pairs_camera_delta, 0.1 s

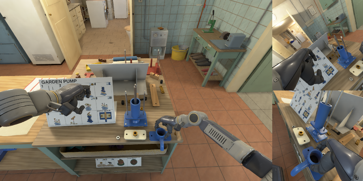R 143 239 729, -27 83 49, -61 -54 58, 50, tips 16 10 125, 24 75 125, 6 74 125, -10 43 56, -22 42 51. L -202 51 513, 17 52 84, -23 85 -48, 20, tips 17 -23 106, 17 -72 108, 6 -43 74, -10 -40 66, -21 -39 60. Base. Head 0 43. Camera 716, 0 -73 -68

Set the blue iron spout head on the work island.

R: position x=+0 y=+0 z=+0 rotation rx=-0.1 ry=+0.0 rz=+0.0 grip=-13 thumb thumb_x=+0 thumb_y=+1 thumb_z=+0 middle middle_x=+0 middle_y=+0 middle_z=+0 ring ring_x=+0 ring_y=-1 ring_z=+0 little little_x=+1 little_y=+0 little_z=+0 | L: position x=+0 y=+0 z=+0 rotation rx=+0.0 ry=+0.0 rz=+0.0 grip=+1 thumb thumb_x=+0 thumb_y=+1 thumb_z=+0 index index_x=+0 index_y=+0 index_z=+0 middle middle_x=+0 middle_y=+0 middle_z=+0 ring ring_x=+0 ring_y=+0 ring_z=+0 little little_x=+0 little_y=+0 little_z=+0 | base forward=+0 left=+0 turn_left=+0.0
